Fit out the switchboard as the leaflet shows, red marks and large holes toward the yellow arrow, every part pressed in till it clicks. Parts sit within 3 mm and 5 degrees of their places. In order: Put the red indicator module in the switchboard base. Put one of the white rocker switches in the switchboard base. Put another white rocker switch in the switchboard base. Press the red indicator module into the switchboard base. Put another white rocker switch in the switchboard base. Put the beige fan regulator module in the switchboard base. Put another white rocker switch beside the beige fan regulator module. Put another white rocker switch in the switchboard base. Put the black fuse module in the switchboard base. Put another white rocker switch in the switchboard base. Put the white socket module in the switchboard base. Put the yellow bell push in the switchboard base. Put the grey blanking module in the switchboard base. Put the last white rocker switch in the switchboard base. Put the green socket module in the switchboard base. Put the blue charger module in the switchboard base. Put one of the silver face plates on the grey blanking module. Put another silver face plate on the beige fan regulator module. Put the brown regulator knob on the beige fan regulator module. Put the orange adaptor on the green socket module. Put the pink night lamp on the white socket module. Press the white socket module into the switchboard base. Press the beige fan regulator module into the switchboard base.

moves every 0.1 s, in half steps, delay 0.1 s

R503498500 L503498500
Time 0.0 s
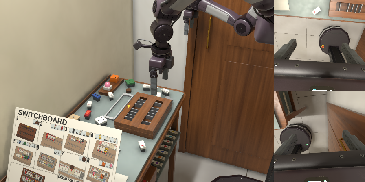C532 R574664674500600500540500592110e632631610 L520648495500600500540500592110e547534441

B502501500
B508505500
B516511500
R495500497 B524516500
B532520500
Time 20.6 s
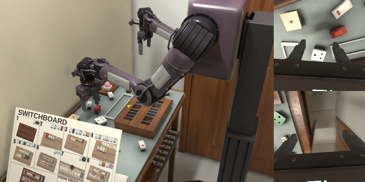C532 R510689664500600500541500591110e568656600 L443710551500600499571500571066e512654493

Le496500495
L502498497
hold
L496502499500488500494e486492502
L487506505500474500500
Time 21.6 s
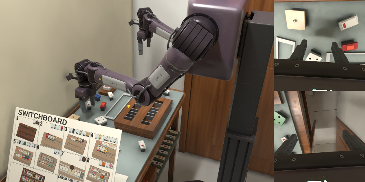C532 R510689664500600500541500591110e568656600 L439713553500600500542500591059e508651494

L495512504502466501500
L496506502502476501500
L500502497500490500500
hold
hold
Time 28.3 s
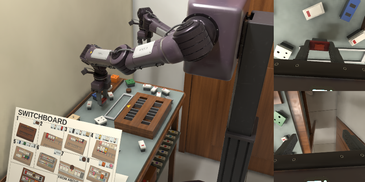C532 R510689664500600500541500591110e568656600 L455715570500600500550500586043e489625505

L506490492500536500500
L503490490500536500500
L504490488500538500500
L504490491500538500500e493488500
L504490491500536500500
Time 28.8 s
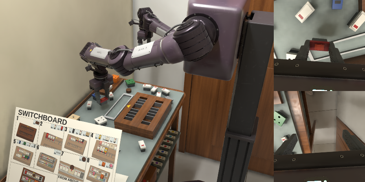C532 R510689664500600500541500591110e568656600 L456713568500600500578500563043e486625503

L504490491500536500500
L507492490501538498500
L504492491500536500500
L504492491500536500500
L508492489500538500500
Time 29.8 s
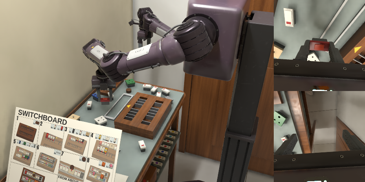C532 R510689664500600500541500591110e568656600 L461708560499600500600501497043e479625487

L550486440500536497500e474478444
L552488441500532497500e474472447
L556492439498528499500e476468451
L565498436498522499500e479466453
L571502435500514500500e482462460
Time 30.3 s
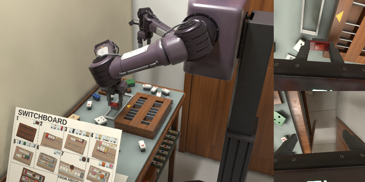C532 R510689664500600500541500591110e568656600 L476706544500600500594500467043e472618472

L564508445500510500500e487466471
L547512458500506497500
L525508479
hold
hold
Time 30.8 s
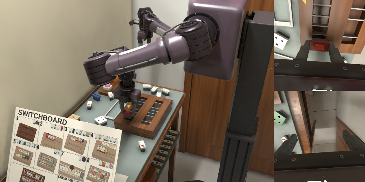C532 R510689664500600500541500591110e568655600 L488708533501600500592499460043e471614466

hold
hold
L502506501500502503500
L501512506e501500513
L502510504502502501500
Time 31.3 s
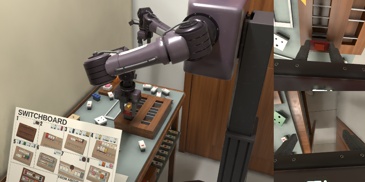C532 R510689664500600500541500591110e568655600 L488709534500600500592500460043e471614468

hold
hold
hold
L500498497500498500500
hold
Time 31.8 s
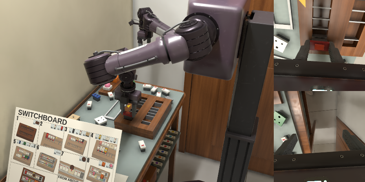C532 R510689664500600500541500591110e568655600 L488710535500600500592501460043e471614468

L500502497
L500506497
L500508497
L501506498
hold
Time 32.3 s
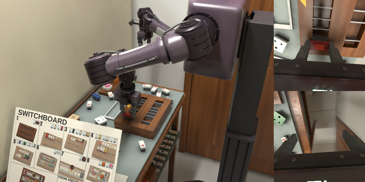C532 R510689664500600500541500591110e568655600 L488711535500600500592500460043e471615468

hold
hold
L501506498
L500512497
L501516498501500498500
L501516498
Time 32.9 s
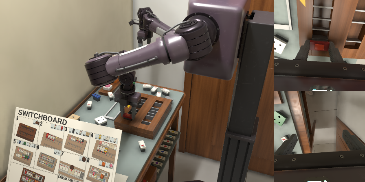C532 R510689664500600500541500591110e568655600 L488714534500600500592500460043e471616468

L501514498
L502514497
L502514497
L502514497
hold
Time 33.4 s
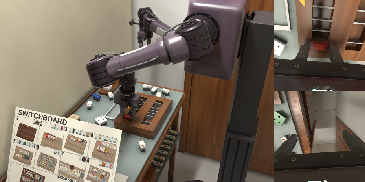C532 R510689664500600500541500591110e568655600 L488715534500600500592500460043e472617468

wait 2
L502518497
L502520497
L502524497
L502526497
L502528497
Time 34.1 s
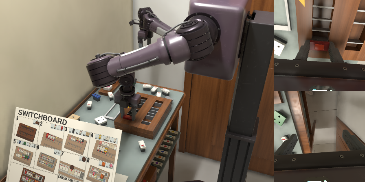C532 R510689664500600500541500591110e568655600 L488715534500600500592500460043e472617468

R498500499
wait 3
L502520497
L502512497
L502506497
L502498497
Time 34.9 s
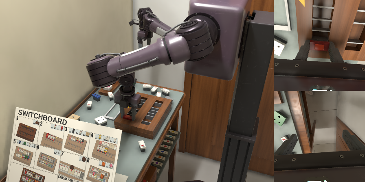C532 R510689664500600500541500591110e568655600 L488715534500600500592500460043e472617468

hold
hold
hold
hold
hold
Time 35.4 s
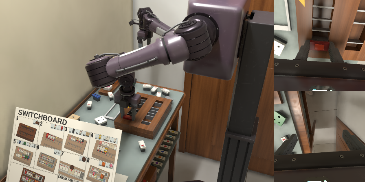C532 R510689664500600500541500591110e568655600 L488715534500600500592500460043e472617468

L502496497
L502494497
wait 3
L501496498500500500515
L501498498500500500514
L501500498
hold
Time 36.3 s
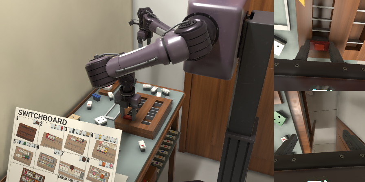C532 R510689664500600500541500591110e568655600 L488715534500600500592500460043e472617468

hold
L501498496
L501486496
L501472498
L501464498
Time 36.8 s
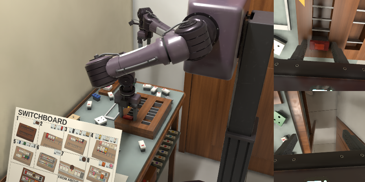C532 R510689664500600500541500591110e568655600 L488713534500600500592500460057e471616467

L502466497
L500478497
hold
hold
hold
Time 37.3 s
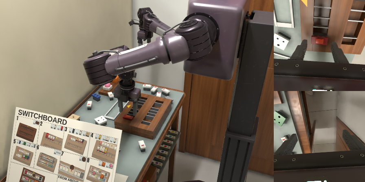C532 R510689664500600500541500591110e568655600 L488707534500600500592500460057e471614467

hold
B501500500
B507500500
L501498498 B517500500
B525500500
B527500500
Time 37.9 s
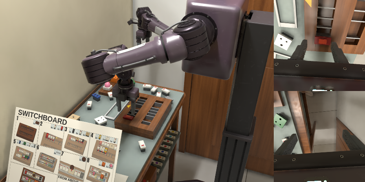C532 R505689667500600500541500591110e562655602 L483707537500600500592500460057e465614469

B520500500
B509500500
hold
hold
hold
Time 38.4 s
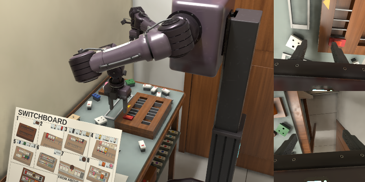C532 R500688669500600500541500591110e558656604 L478707539500600500592500460057e460614471

hold
hold
hold
hold
hold
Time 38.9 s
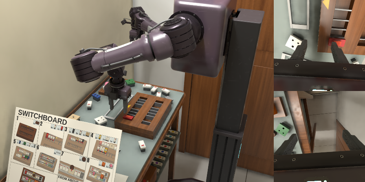C532 R499689669500600500540500591110e558655604 L477707539501600500592499460057e460614471

hold
L489500509500484500500e496486517
L473502520500468500500
L467500526500464500500e500494524
L473500525500464500500
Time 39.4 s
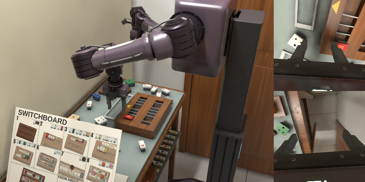C532 R499689669500600500541500591110e558655604 L473707543501600500597499478057e460612475

L472500522500462500500
L473500520500462500500
L470502521500464500500
L470502525500464500500
L471500526502464501500
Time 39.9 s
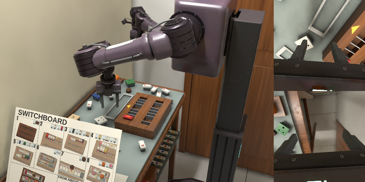C532 R499689669500600500541500591110e558655604 L465708550501600500599499513057e461614481

L473500525502464501500
L472500522499462502500
L472500522499464502500
L471502523500464500500
L472504522500464500500
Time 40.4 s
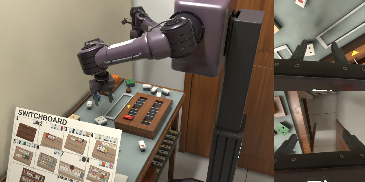C532 R499689669500600500541500591110e558655604 L456709557501600499588500547057e463616488

L473504520502464501500
L476504520502464501500
L477506518500462500500
L478506516500462500500
L478506516502464501500
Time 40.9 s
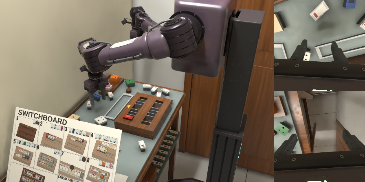C532 R499689669500600500541500591110e558655604 L449710563501600499567500575057e466617496

L478506516502464501500
L478506516500464500500
L478506516499464502500
L478506516500464503500
L480504518502464501500
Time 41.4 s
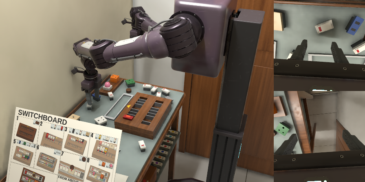C532 R499689669500600500541500591110e558655604 L443713569500600500537500593057e471618505

L483502513502470501500
L489502509500478500500
L485498511502482501500
L489498509503484502500
L499506502502484501500e525498527
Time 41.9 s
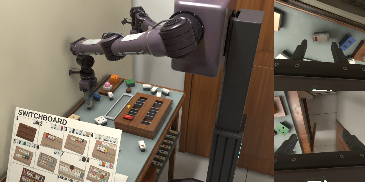C532 R499689669500600500541500591110e558655604 L438714573500600501516499599057e481616519

L502510494500484500500e508506503
L504514488497484498500e501508496
L500512493498484499500
L501508498500486500500e499510494
hold
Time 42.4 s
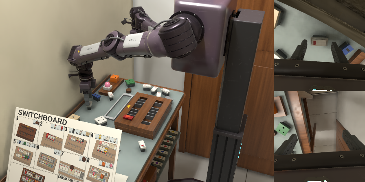C532 R499689669500600500540500591110e558655604 L437718574501600500502500600057e482618519

hold
hold
hold
L505496493500498500500
hold
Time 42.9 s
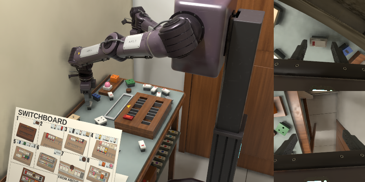C532 R499689669500600500541500591110e558656604 L437718574501600500501500600057e482618519

L505500493
L507508490502500501500e498516489
L508514489
L506516492
L503512492
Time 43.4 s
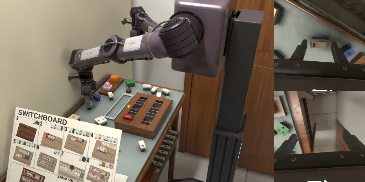C532 R499689669500600500541500591110e558656604 L437721574500600500500500600057e482621517

hold
hold
hold
L506496495500500500460
L505496493500500500460
L505496493502500501460
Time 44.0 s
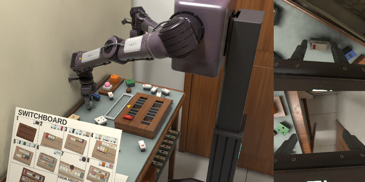C532 R499689669500600500541500591110e558656604 L437722574501600500500500600057e482621517

Le499506494
L505496493500500500460
L505496493500500500490
L506496495500500500490
L505496493500500500490
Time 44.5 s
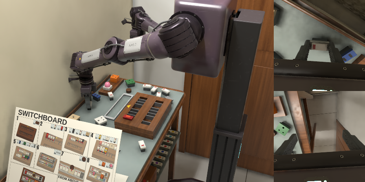C532 R499689669500600500541500591110e558656604 L437722574500600500500500600043e482621517

L505496493
hold
hold
hold
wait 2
L509468494502514501500e487516473
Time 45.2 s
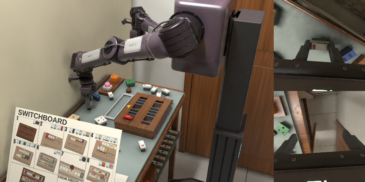C532 R499689669500600500541500591110e558656604 L437722574500600500500500600043e482621517

L517446490502530501500
L524456480500536500500
L527476475498536499500
L529484477498536499500
L530486479498536499500
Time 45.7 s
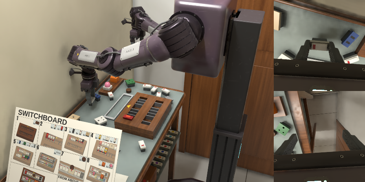C532 R499689669500600500541500591110e558655604 L442713570500600500531500595043e477629504

L528486481500536500500
L528488481500536500500
L527488480500536500500
L526488481500536500500
L524488483500536500500e486492485
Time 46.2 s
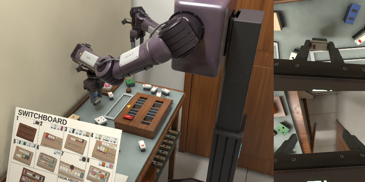C532 R499689669500600500541500591110e558655604 L449710566499600500562500579043e476633497

L526488481500536500500e476476483
L527488480498536499500e474472481
L528490478500534497500e476476483
L528490478501534498500e480482480
L529490477500536500500
